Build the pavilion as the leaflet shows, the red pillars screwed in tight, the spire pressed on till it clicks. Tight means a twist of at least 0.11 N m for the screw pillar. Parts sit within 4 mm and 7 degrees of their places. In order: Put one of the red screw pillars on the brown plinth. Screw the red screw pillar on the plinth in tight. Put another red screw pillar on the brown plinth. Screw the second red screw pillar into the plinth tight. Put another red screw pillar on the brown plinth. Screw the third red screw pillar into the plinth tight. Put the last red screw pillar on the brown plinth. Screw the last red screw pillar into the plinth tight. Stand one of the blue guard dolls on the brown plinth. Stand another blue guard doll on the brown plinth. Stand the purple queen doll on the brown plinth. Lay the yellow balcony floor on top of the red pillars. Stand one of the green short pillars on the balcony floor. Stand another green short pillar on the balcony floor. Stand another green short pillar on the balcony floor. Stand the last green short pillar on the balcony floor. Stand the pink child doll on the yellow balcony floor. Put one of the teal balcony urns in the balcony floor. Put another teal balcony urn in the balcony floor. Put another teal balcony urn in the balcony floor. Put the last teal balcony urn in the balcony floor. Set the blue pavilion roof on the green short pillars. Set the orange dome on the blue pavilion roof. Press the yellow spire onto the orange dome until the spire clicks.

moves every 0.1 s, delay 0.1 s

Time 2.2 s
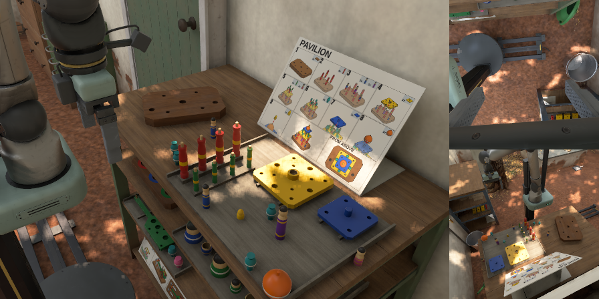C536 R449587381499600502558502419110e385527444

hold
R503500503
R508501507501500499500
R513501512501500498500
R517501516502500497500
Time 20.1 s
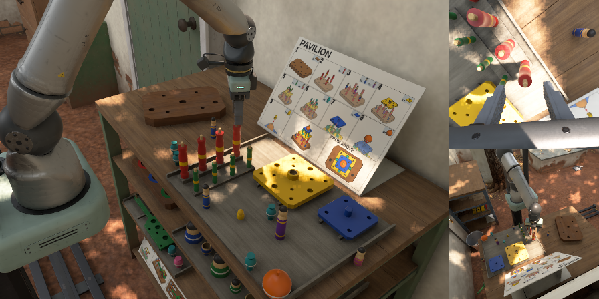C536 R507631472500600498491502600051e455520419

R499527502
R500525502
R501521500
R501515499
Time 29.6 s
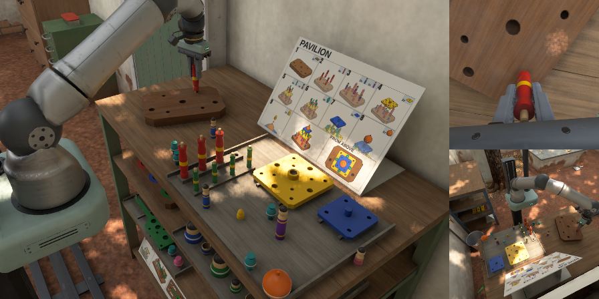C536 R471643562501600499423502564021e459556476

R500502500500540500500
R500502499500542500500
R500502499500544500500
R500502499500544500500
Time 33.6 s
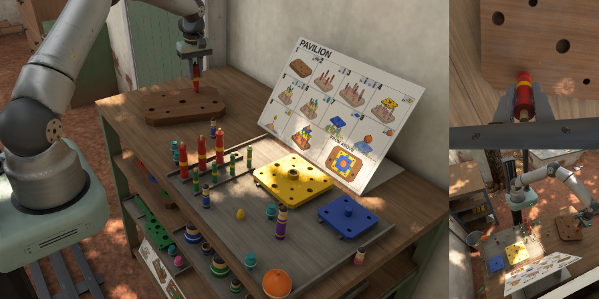C536 R471644562501600501408502462021e426551491

R500501500500523500500
R500501500500516500500
R500501500500509500500
hold
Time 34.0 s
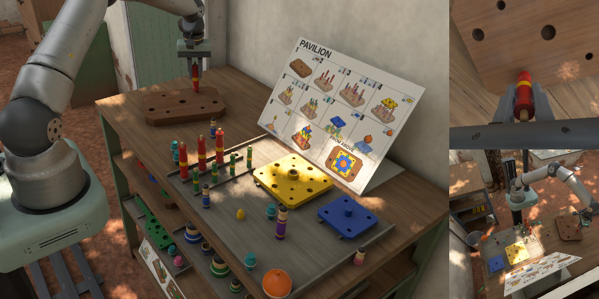C536 R471644562502600500400502497021e423552492

hold
R500501500500500500514
R500501500500500500512
hold
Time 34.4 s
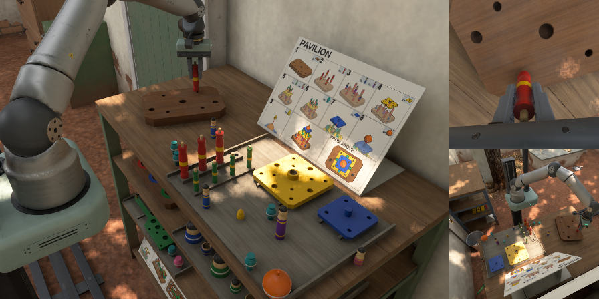C536 R471644562502600500400502500021e423552493

hold
R500500500500499500500
R500500500500493500500
R500500500500486500500
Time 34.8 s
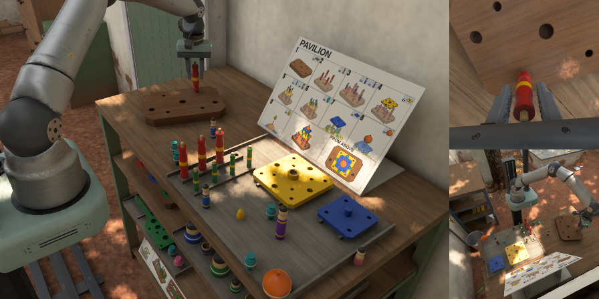C536 R471644562502600500400502499033e423552493

R500500499500478500500
R500499500500470500500
R500500500500462500500
R500500500500456500500
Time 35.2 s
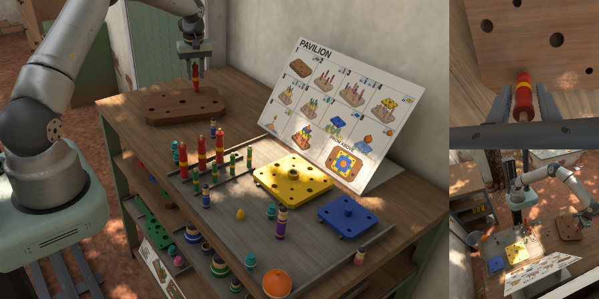C536 R471644562502600501406502467033e425551491

R500500499500453500500
R500500500500452500500
R500501500500453500500
R501501500500453500500
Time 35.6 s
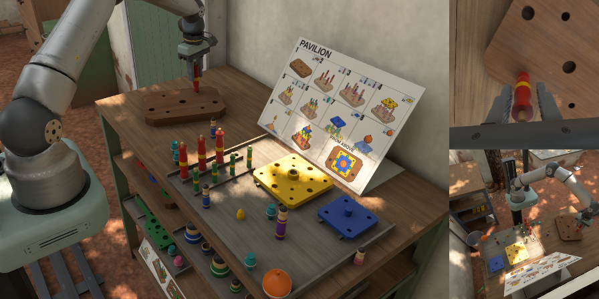C536 R471644561501600501449502414033e430550489

R500500500500453500500
R500499500500452500500
R500499500500452500500
R500499500500452500500
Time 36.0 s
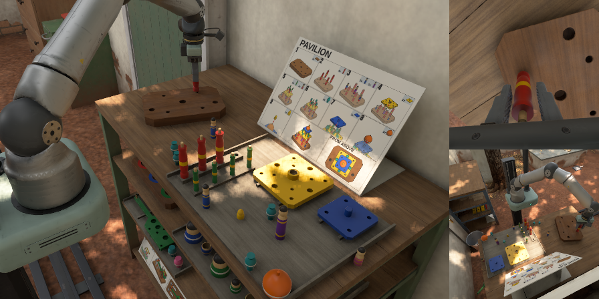C536 R471644561500600502519502402033e435550487

R500499500500453500500
R501500500500453500500
R501500500499453500500
R500501500499453500500
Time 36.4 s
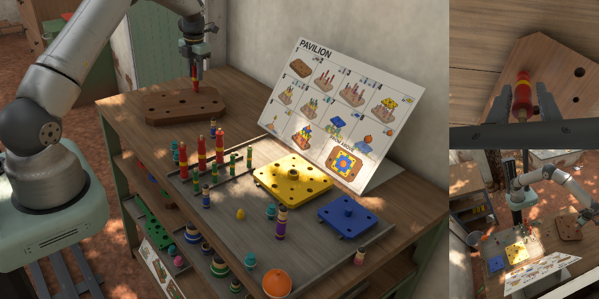C536 R472644561499600502579502439033e440550485

R499501500500452500500
R499501500500452500500
R499500500500453500500
R500500500500453500500
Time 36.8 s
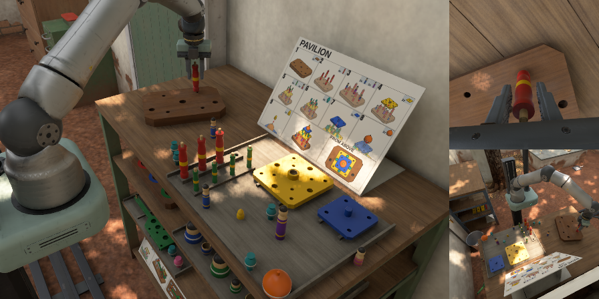C536 R472644561499600500600501507033e444550483

R500500500500453500500
R500500500500453500500
R500500500500452500500
R500499500500452500500
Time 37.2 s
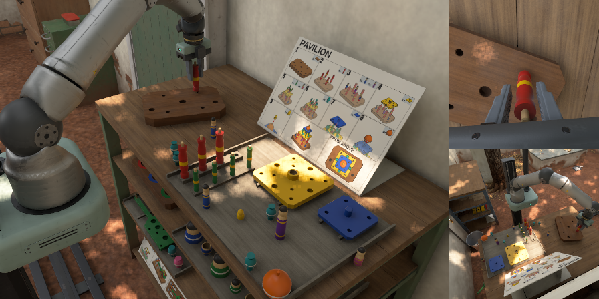C536 R472644562499600499570501571033e449552481

R500500500500453500500
R500500500500453500500
R500501500500453500500
R500500500500453500500
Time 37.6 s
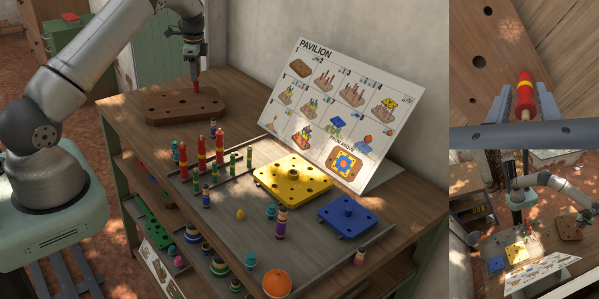C536 R472644562500600498505502600033e453553479

R500500500500452500500
R500501500500453500500
R500501500500459500500
R500500500500467500500
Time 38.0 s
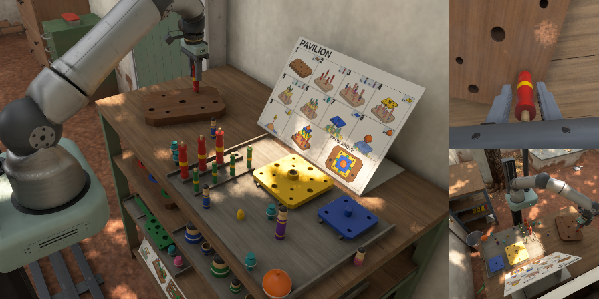C536 R471644562501600499437502578033e458556477

R500500500500475500500
R500501500500483500500
R500501500500491500500
hold
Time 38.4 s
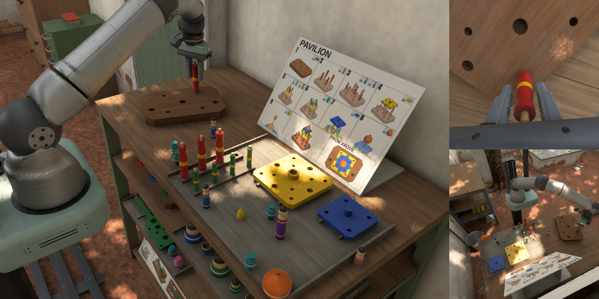C536 R472644562502600499412502547033e460557476

hold
R500500500500500500495
hold
R500500500500500500495
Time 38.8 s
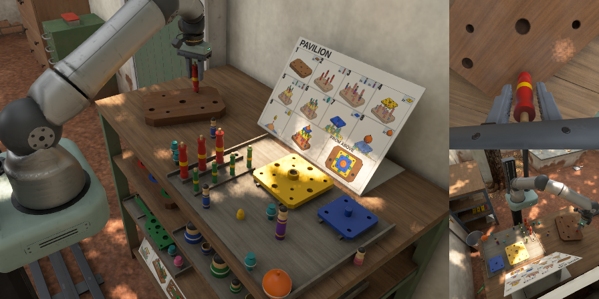C536 R471644562502600499411502545028e460557476

hold
R500500500500500500495
hold
hold
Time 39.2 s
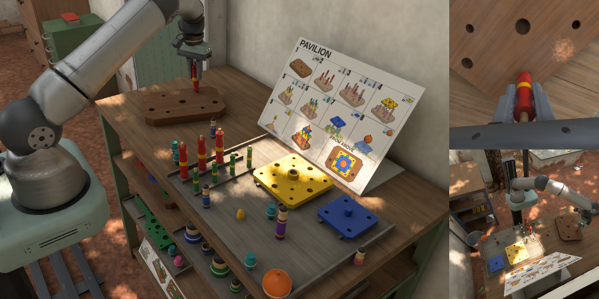C536 R471644562502600499411502545021e460557476

hold
R500499500500506500495
R500499500500513500500
R500499500500520500500
R501499500500526500500
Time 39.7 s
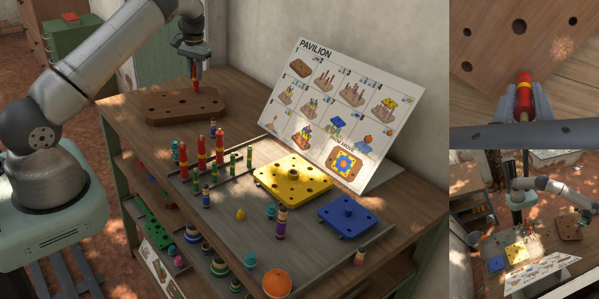C536 R471644562502600499415502553021e460557476

R501499500500533500500e496498502
R501499500500539500500
R501499500500541500500
R501499500500542500500
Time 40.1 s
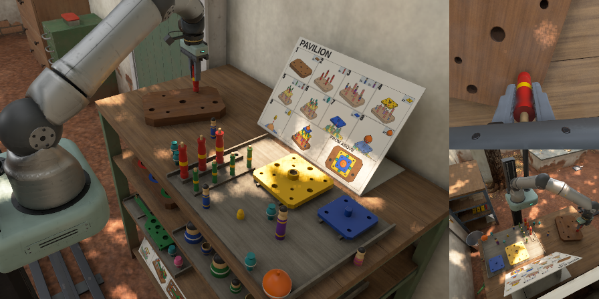C536 R471644562501600499450502586021e457556477

R501499500500542500500
R502499499500541500500
R502499499500541500500
R502499499500542500500
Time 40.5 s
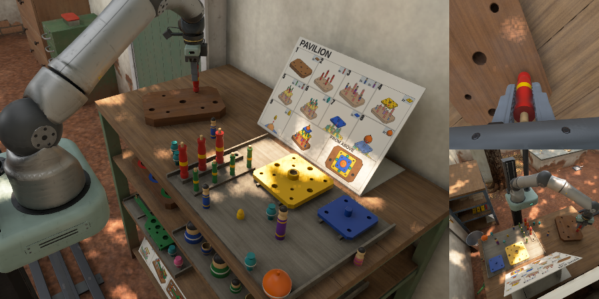C536 R471645562500600498511502599021e453554479

R501499499500542500500
R501499499500541500500
R500499499500541500500
R500498499500542500500
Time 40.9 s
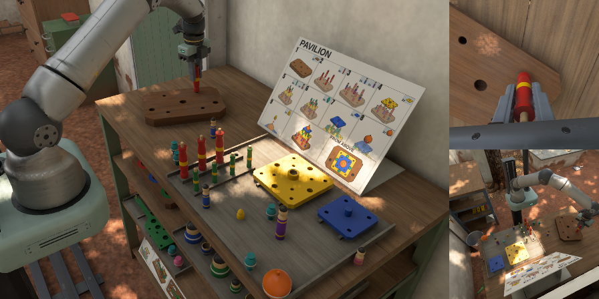C536 R472645562499600499568502574021e449552481

R499499500500542500500
R499499500500541500500
R498499500500541500500
R498499500500542500500
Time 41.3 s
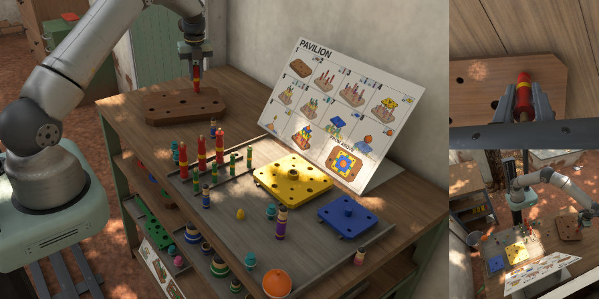C536 R472645562498600500598502519021e445551483

R498499500500542500500
R499499500500540500500
R498499499500535500500
R498499499500529500500
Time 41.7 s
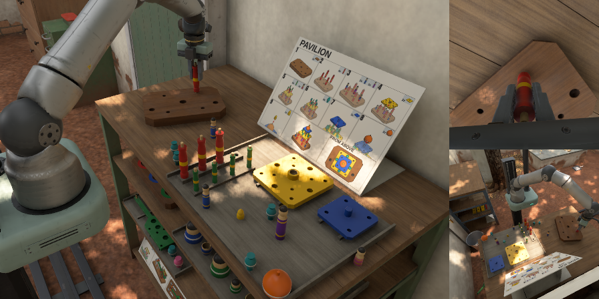C536 R472645562499600501591502458021e441551485

R498499500500522500500
R499499500500516500500
R498499500500508500500
hold
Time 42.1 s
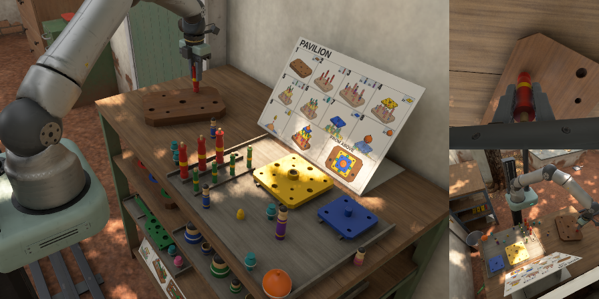C536 R472645562499600501570502429021e439550486

hold
hold
R500498499500506500500
R500498499500513500500
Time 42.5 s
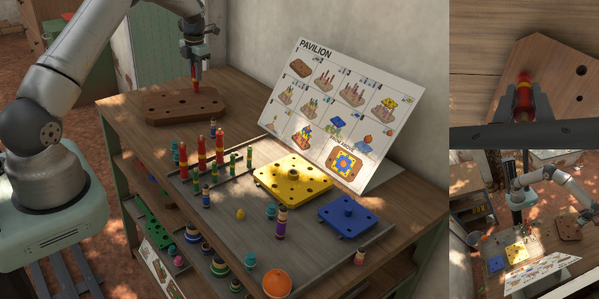C536 R472645562499600501568502426021e439550486

R500498499500520500500
R500498499500526500500
R500499500500534500500
R500499500500540500500
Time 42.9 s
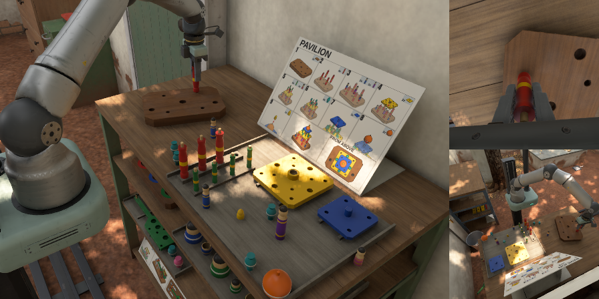C536 R472645562500600502538502408021e437550486

R500499500500542500500
R500499500500542500500
R500499500500543500500
R500499500500543500500
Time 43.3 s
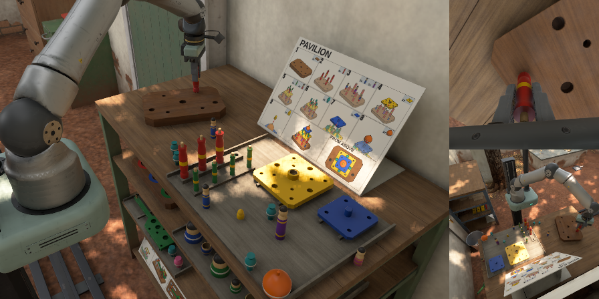C536 R472645562500600502475502403021e433551488

R500500500500543500500
R500500500500543500500
R500500500500543500500
R500500500500542500500
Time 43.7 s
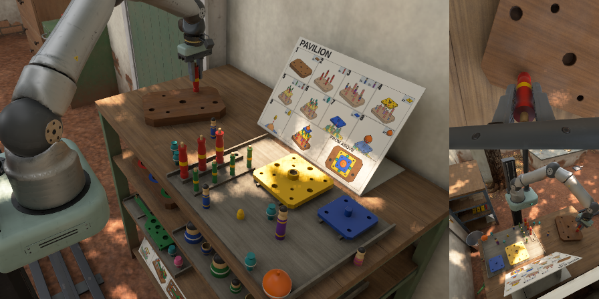C536 R472645561501600501421502438021e428551490

R499500500500542500500
R499500500500542500500
R499500500500537500500
R499500500500530500500
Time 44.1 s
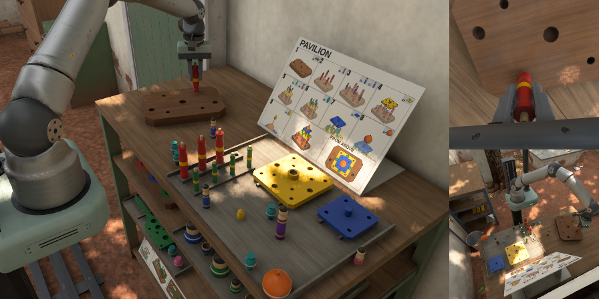C536 R472645561502600500400502497021e424552492

R499500500500523500500
R499500500500516500500
R499500500500508500500
hold
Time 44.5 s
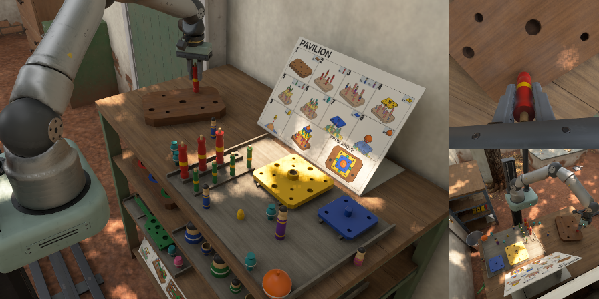C536 R471645562502600500404502528021e421553493

hold
R500500500500500500515
R500500500500500500512
hold
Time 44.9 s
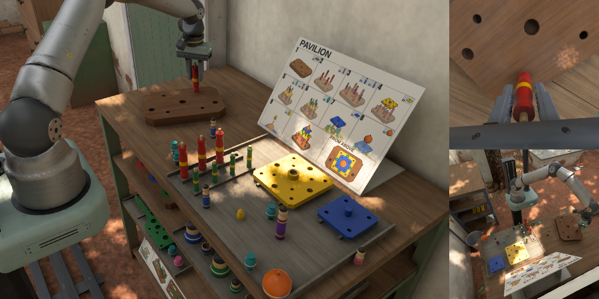C536 R471645562502600500404502529036e421553493

R500500500
R500500500500499500500
R500500500500493500500
R501500500500485500500
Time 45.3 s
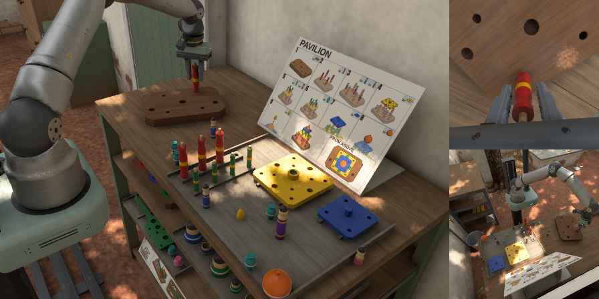C536 R471645562502600500404502527033e421553493

R501500500500476500500
R500500500500469500500
R500500500500460500500
R500500500500454500500
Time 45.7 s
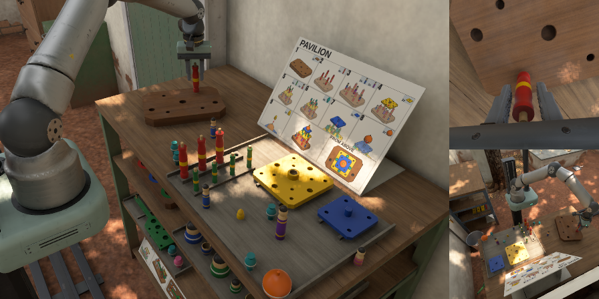C536 R471645562502600500401502487033e423552492

R500499500500451500500
R500499500500450500500
R500499500500450500500
R500500500500450500500
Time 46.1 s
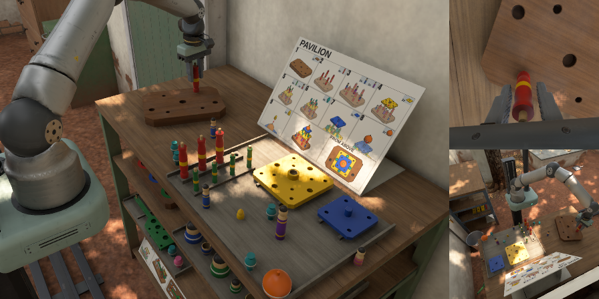C536 R471645562501600501436502423033e428551490

R500500500500450500500
R500500501500450500500
R500500501500450500500
R500500500499450500500
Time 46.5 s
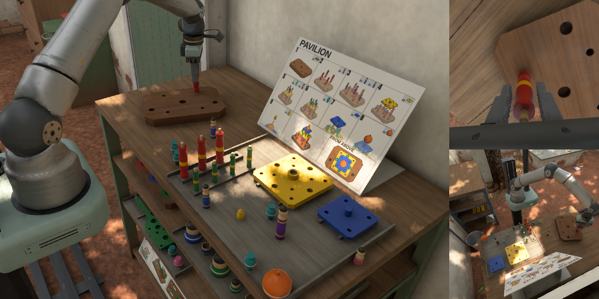C536 R471645562500600502508502400033e433550488

R500500500499450500500
R500500500500451500500
R500500500500451501500
R500500500500450500500
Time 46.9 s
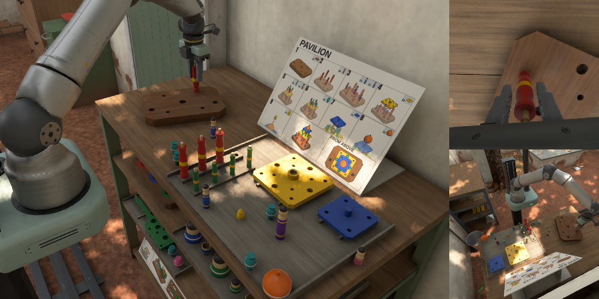C536 R471645562499600501574502433033e438550486

R500501500500450500500
R500500499500450500500
R501500499500450500500
R500500500500450500500
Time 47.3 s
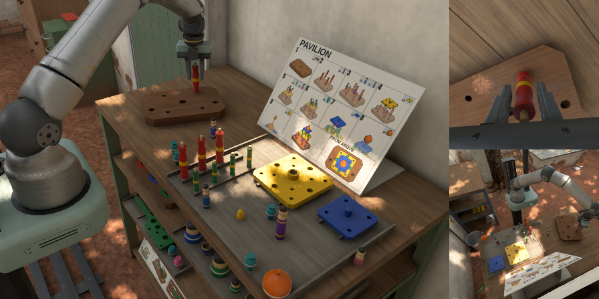C536 R472645562498600500600502503033e444551483

R499500501500450500500
R500500500500450500500
R501500500500450500500
R501501500500450500500
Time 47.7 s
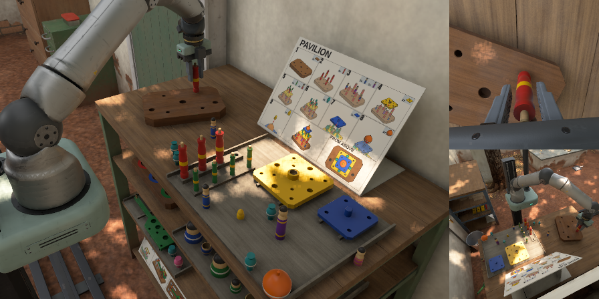C536 R472645562499600499570502572033e449552481

R500501500500450500500
R500500500500450500500
R500500501500451500500
R500500501500451500500
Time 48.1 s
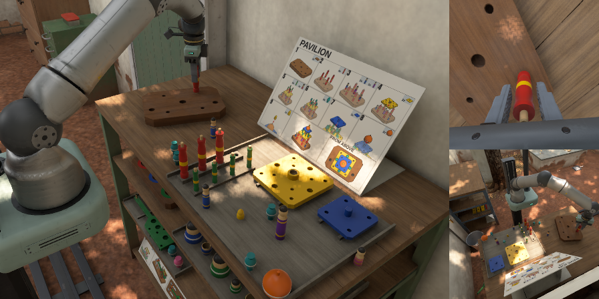C536 R472645562500600498501502600033e453554479

R500500500500450500500
R500500499500451500500
R500500500500457500500
R500500500500465500500
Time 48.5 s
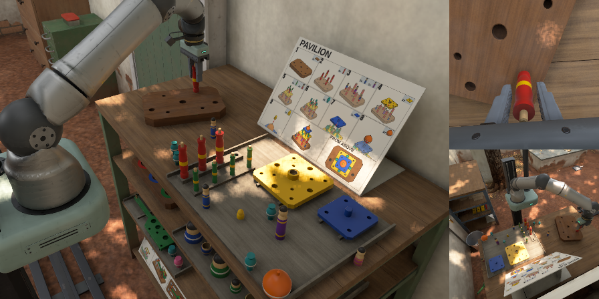C536 R472645562501600499433502574033e458557477

R499500500500473500500
R499500501500481500500
R500501501500490500500
hold
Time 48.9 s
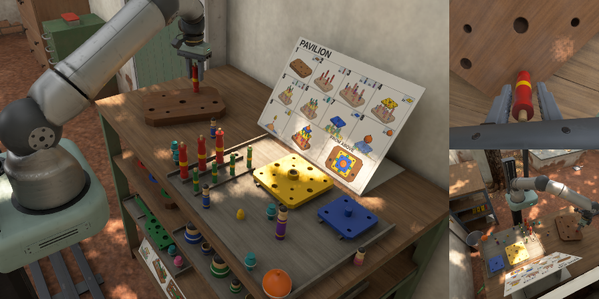C536 R471645562502600499411502545033e460558477

hold
hold
R500500500500500500495
hold
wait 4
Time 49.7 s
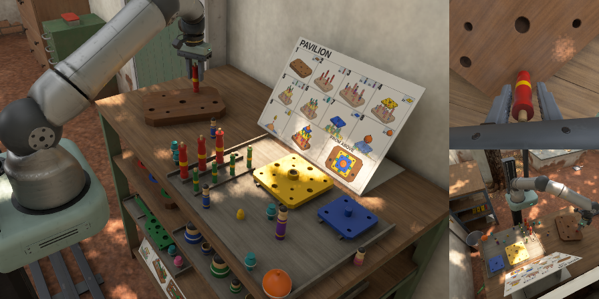C536 R472645562502600499410502544030e460558477

R500500500500501500495
hold
R500500500500500500495
hold
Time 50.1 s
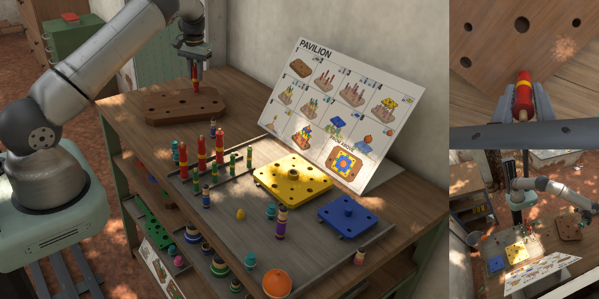C536 R472645562502600499411502545022e460558477

hold
hold
R499500500500500500495
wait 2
R500500500500504500500
R500499499500510500500
R500499499500516500500
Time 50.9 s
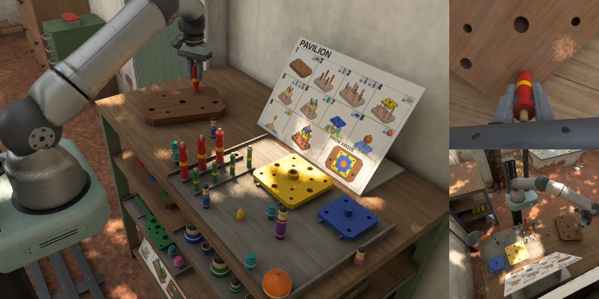C536 R472645562502600499413502549021e460558477

R500500499500520500500
R500499499500526500500
R500499499500530500500
R500499499500528500500
